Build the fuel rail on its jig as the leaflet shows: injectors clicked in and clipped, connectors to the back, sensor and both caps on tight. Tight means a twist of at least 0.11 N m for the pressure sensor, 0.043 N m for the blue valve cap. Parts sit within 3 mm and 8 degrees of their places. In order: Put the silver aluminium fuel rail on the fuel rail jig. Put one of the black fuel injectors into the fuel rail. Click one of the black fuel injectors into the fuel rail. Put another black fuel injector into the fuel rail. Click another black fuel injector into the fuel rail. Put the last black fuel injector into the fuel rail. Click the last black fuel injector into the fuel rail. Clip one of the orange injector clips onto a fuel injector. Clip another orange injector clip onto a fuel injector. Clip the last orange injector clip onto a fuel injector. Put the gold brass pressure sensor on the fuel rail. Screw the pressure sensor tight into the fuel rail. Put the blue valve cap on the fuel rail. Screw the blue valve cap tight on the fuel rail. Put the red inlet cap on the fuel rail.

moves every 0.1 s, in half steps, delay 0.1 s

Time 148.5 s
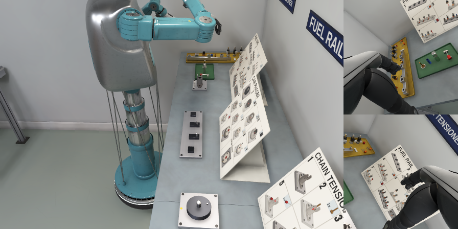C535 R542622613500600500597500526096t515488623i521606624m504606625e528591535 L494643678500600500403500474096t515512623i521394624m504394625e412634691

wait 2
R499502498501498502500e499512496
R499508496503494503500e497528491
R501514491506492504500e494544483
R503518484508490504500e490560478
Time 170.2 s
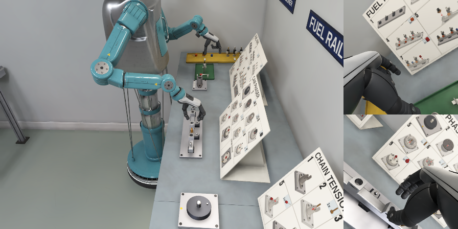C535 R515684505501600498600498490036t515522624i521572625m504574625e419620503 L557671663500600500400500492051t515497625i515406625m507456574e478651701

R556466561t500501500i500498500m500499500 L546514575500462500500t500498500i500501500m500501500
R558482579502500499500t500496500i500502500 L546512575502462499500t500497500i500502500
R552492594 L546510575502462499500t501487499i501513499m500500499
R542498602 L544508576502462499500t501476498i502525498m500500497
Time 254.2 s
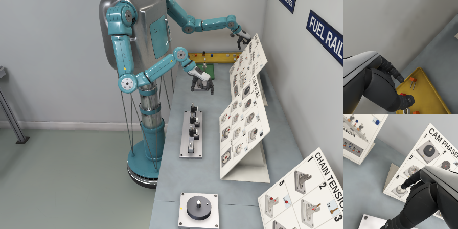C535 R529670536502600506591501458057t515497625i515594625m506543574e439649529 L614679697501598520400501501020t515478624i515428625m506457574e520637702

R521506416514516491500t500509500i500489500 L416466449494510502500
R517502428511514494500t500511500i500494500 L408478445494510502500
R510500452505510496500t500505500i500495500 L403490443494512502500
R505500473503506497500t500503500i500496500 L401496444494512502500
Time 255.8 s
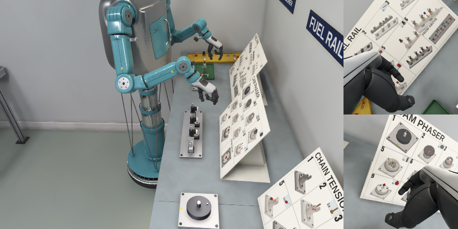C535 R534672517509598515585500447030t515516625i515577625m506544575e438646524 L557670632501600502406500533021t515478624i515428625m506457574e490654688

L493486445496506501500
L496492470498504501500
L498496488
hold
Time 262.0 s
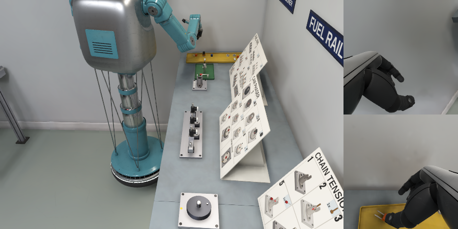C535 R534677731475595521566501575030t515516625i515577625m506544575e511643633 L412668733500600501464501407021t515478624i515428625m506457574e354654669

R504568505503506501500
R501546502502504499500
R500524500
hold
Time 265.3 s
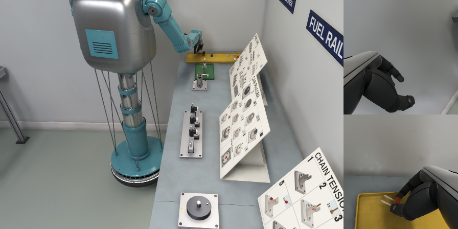C535 R535696732475594523567500574003t515536624i516563625m506544572e507644634 L412668733500600501464500407021t515478624i515428625m506457574e354654670

R500396500m500500497
R500408500
R500434500m500500497
R502464499
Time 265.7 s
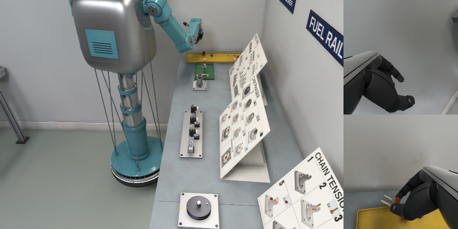C535 R535674732475594523567499574003t515536624i516563625m506544568e511642633 L412668733500600501464501407021t515478624i515428625m506457574e354654670

R500486500
Rm500500497
hold
hold
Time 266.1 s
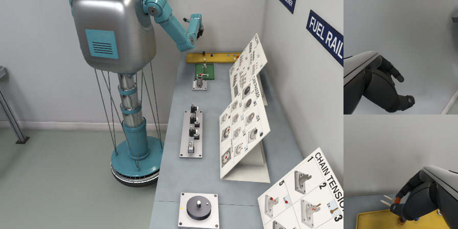C535 R535671732475594523567500574003t515536624i516563625m507544566e512642634 L412668733500600501464500407021t515478624i515428625m506457574e354654670

Rm500501498 B500500498
B500501493
B499502485
B499503477
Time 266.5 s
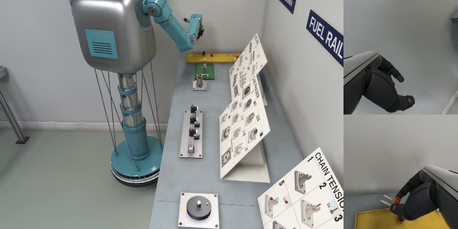C535 R537671729475594524569500573003t515536624i516563625m507545563e511642631 L414668733500600501461500408021t515478624i515428625m506457574e354654671

B499504469
B499505462
B498506455
B498507449
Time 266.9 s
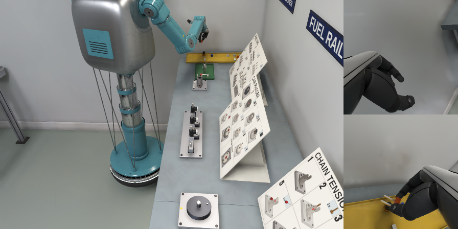C535 R544671718478594526575500566003t515536624i516563625m507545562e510642624 L423668733500600501453500412021t515478624i515428625m506457574e356654676

B498508443
B498509437
B498509432
B498510428
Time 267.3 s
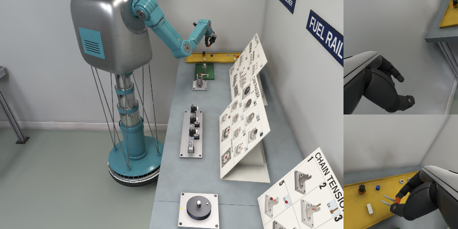C535 R556671689484594530587500549003t515536624i516563625m507545562e503642604 L441668729500600501436500423021t515478624i515428625m506457574e365654688

B498510425
B498511422
B497511420
B497511418
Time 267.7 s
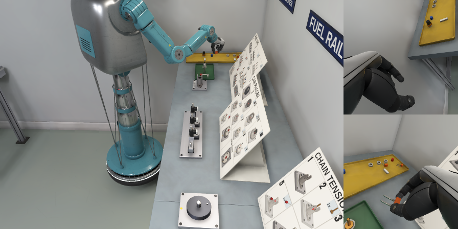C535 R563671655491594533596500527003t515536624i516563625m507545562e491642585 L460668722500600501419500441021t515478624i515428625m506457574e377654700

B498511418
B498511418
B497511419
B497511421
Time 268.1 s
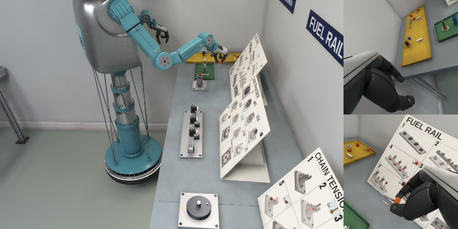C535 R561671618500594534600500502003t515536624i516563625m507545562e473642568 L478668708500600501407500463021t515478624i515428625m506457574e392654708

B498511423
B498510427
B498509431
B498509435
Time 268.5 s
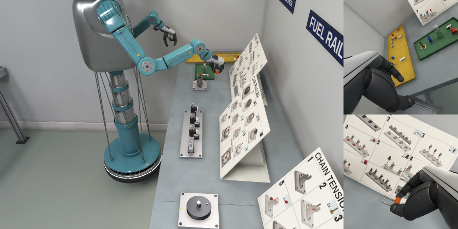C535 R551671587507594534598500479003t515536624i516563625m507545562e455642557 L490668693500600501401500485021t515478624i515428625m506457574e406654712

B498508440
B498507447
B498506453
B499506459
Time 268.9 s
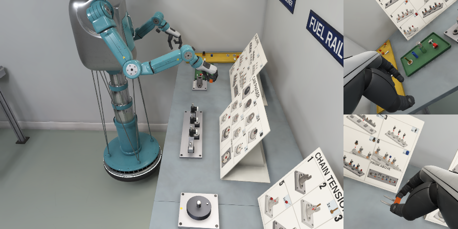C535 R540671565513594532593500463003t515536624i516563625m507545562e439642552 L497668680500600500400500501021t515478624i515428625m506457574e418654713

B499505466
B499503474
Rt502511497i502487496 B499502482
B500501490
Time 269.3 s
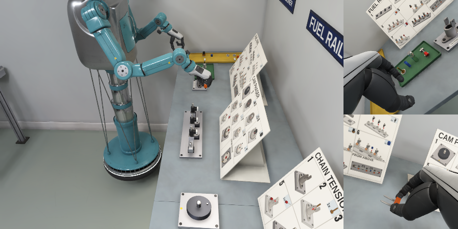C535 R533671556515594531590500456003t515536624i516563625m507545562e433642551 L500668674500600500400500509021t515478624i515428625m506457574e423654713

hold
hold
hold
hold
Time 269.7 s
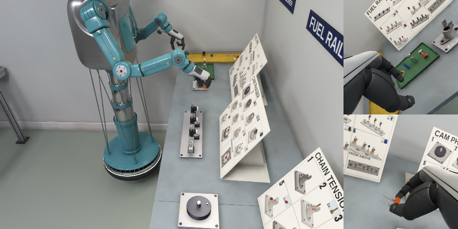C535 R532672554516594530589500455003t516535624i516562625m507545562e431642550 L500668673500600500401500510021t515478624i515428625m506457574e424654712

R483498487500514500500
R467496473500530500500
R458496464500538500500
R458496464500540500500
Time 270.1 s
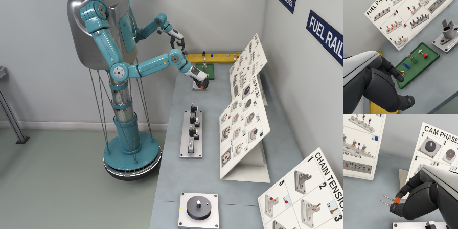C535 R527671550521594527580500441003t516535624i516562625m507545562e426645551 L500668673501600500401500510021t515478624i515428625m506457574e424654712

R458498464500540500500
R460498465500538500500
R460498465500538500500
R458500466500538500500
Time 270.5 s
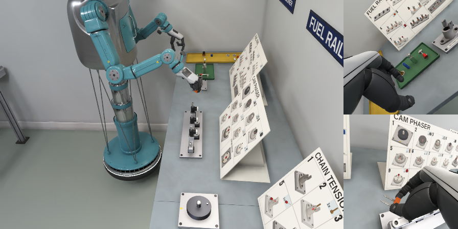C535 R518670542528594521561500420003t516535624i516562625m507545562e420648554 L500668673501600500401500510021t515478624i515428625m506457574e424654712

R458500466498538501500
R460500465498538501500
R460500465498538501500
R460502465500538500500
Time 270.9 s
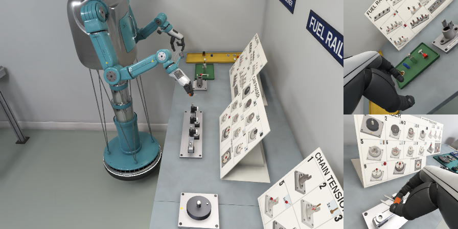C535 R510670534533594512537499407003t516535624i516562625m507545562e416651558 L500668673501600500401500510021t515478624i515428625m506457574e424654712

R461506467500538500500
R464514470500538500500
R474530480498538501500e496504514
R483550487498538501500e498500501
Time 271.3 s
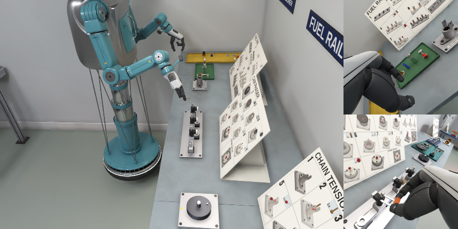C535 R503673528535594503510499400003t516535624i516562625m507545562e414652562 L500668673501600500401501510021t515478624i515428625m506457574e424654712

R491566493498532501500e501502504
R497570497500526500500e504500505
R501558502500516500500e502498495
R501538502500508500500e501498491
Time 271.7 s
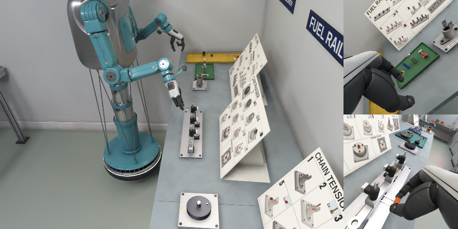C535 R502685527535594496491499400003t516535624i516562625m507545562e415652563 L500668673501600500401501510021t515478624i515428625m506457574e424654712

R500520500
hold
hold
hold
R503500501498500501500
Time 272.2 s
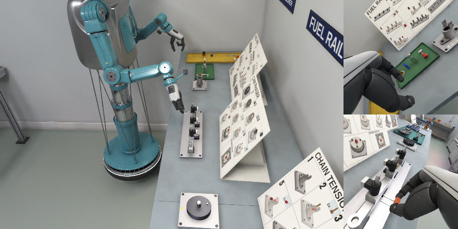C535 R502689527535594495489499401003t516535624i516562625m507545562e415652561 L500668673501600500401501510021t515478624i515428625m506457574e424654712

R507500502
R509500501498500501500
R510500499
R508502499
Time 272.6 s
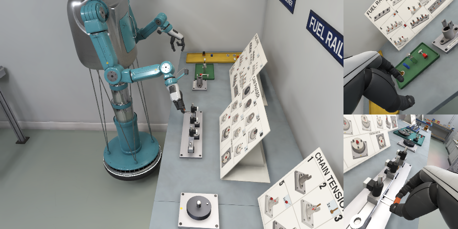C535 R503689527534594494489497401003t516535624i516562625m507545562e416652562 L500668673501600500401501510021t515478624i515428625m506457574e424654712

R504504501
R503504501
R503504501
R502504499
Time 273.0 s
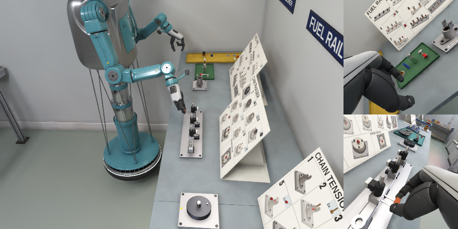C535 R504690527534594494489497401003t516535624i516562625m507545562e417652562 L500668673501600500401501510021t515478624i515428625m506457574e424654712

R502504499
R502498499
R502494499
R504496501
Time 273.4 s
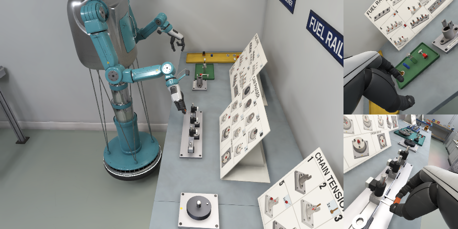C535 R504690527535594494489497401003t516535624i516562625m507545562e417652562 L500668673501600500401500510021t515478624i515428625m506457574e424654712

hold
hold
R500500500
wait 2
R508500499
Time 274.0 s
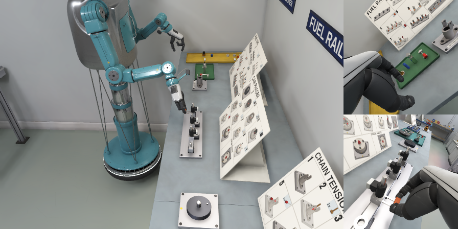C535 R505689527535594494489497401003t516535624i516562625m507545562e418652562 L500668673501600500401501510021t515478624i515428625m506457574e424654712

R515500499
R518500498
R516500498
R515498499
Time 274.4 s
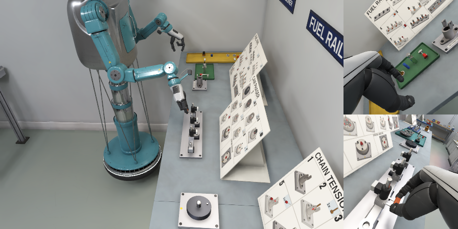C535 R508689526535594494489497401003t516535624i516562625m507545562e421651562 L500668673501600500401500510021t515478624i515428625m506457574e424654712

R512500498
R510500499
R508500499
hold
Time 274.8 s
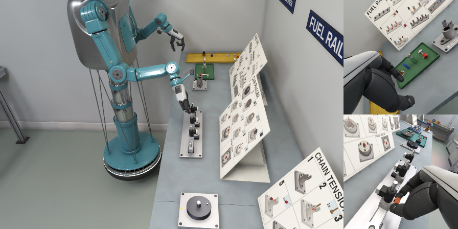C535 R510689526534594494489497401003t516535624i516562625m507545562e423650562 L500668673501600500401500510021t515478624i515428625m506457574e424654712

hold
hold
Rt501506498i501494498
R500500500500498500500t501500500i500499500
Rt500499500i500501500
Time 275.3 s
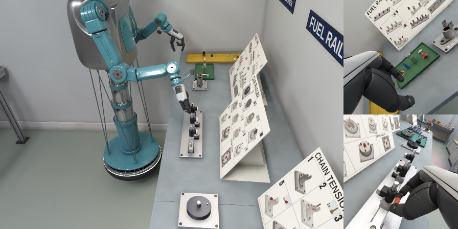C535 R510689526534594494490497401004t516534624i516563625m507545562e423650562 L500668673501600500401501510021t515478624i515428625m506457574e424654712

R500500500500500500500t500498500i500502500
Rt500498500i500502500
Rt500497500i500503500
Rt500491500i500506500m500499504
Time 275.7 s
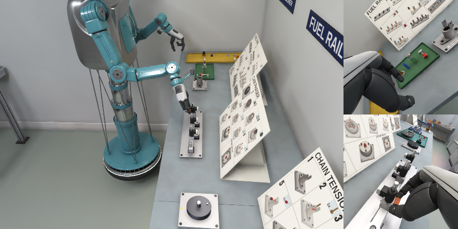C535 R510689526535594494490497401008t516532625i516565625m507545562e423650562 L500668673501600500401500510021t515478624i515428625m506457574e424654712

Rt499492500i499505500m500499506
Ri499502500m500500507
Rm500500506
R494488500t499500500m500500502
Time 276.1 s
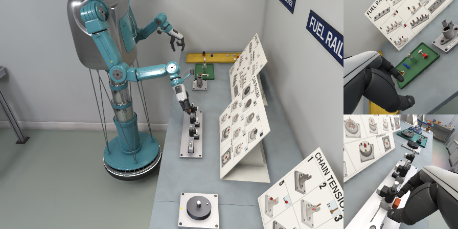C535 R510689526535594494490497401018t515524625i515569625m507544570e423650562 L500668673501600500401500510021t515478624i515428625m506457574e424654712

R479468501m500500502
R472448506500496500500t500501500m500500502
R475432513500488500500
R485432522501482502500m500500502e481500483
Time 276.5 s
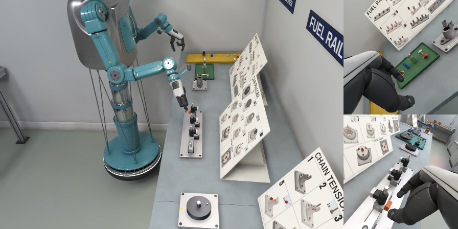C535 R506679527535594495494497400017t515525625i515569625m507544572e419651561 L500668673501600500401500510021t515478624i515428625m506457574e424654712

R492446532503478501500m500500502e488498483
R499468532503480501500
R500488525503486501500
R501498515500492500500
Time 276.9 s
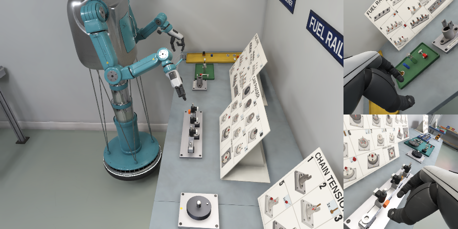C535 R505672533535594501506498400016t515525625i515569625m507544574e417651559 L500668673501600500401500510021t515478624i515428625m506457574e424654712

hold
hold
R500500500
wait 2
B501499504
B502497511
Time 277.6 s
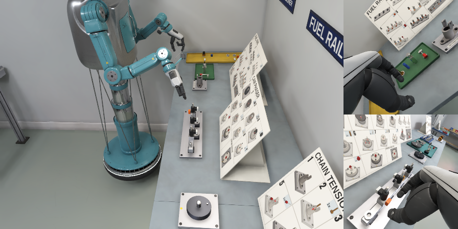C535 R505672535535594502509498400016t515525625i515569625m507544574e417651559 L500668673501600500401501510021t515478624i515428625m506457574e424654712

B504495519
B505494526
B506492533
B508490541
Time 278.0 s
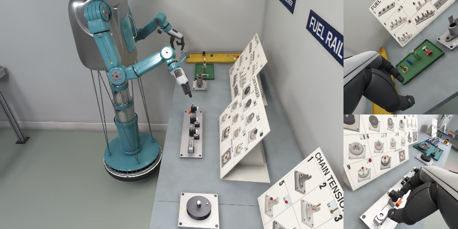C535 R513672539535594504515498401016t515525625i515569625m507544574e422651558 L500668677501600500400501504021t515478624i515428625m506457574e421654712

B510489547
B511488553
B511486559
B512485565
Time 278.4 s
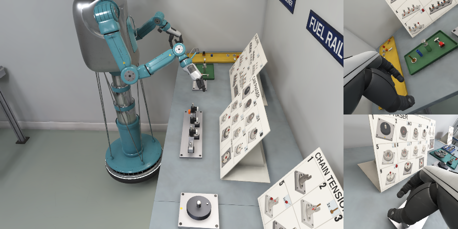C535 R534672555533594510532498405016t515525625i515569625m507544574e442651558 L496668688500600500401501486021t515478624i515428625m506457574e413654708

B514484569
B515483572
B516482576
B516482579
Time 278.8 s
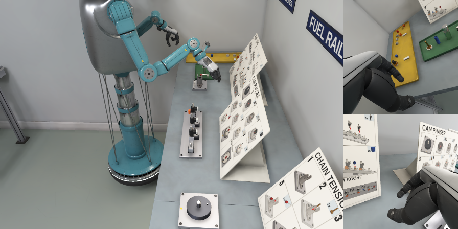C535 R555672579530594517552498415016t515525625i515569625m507544574e465651562 L490668701500600500406501465021t515478624i515428625m506457574e403654702

B516482581
B517481582
B517481582
B517481582
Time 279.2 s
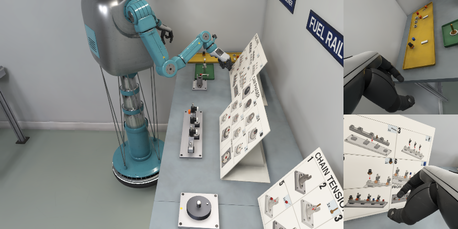C535 R573672612525594524572498430016t515525625i515569625m507544574e490651573 L479668713500600500418501443021t515478624i515428625m506457574e395654693

B516481581
B516482580
B516482577
B515483574
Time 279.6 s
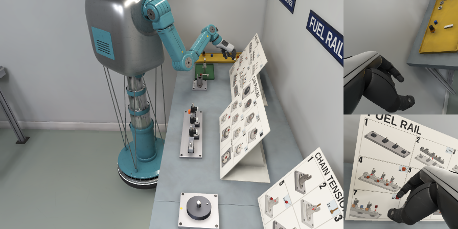C535 R581672643520594529585498447016t515525625i515569625m507544574e506651584 L467668721500600501432501426021t515478624i515428625m506457574e390654685

B514484570
B513485566
B512486561
B511487556
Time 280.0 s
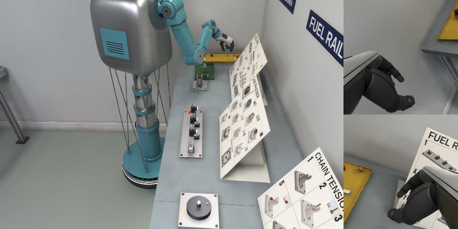C535 R582672674513594532594498466016t515525625i515569625m507544574e521651601 L454668727500600501449501414021t515478624i515428625m506457574e387654675

B510488550
B509489543
B507491536
B505493529
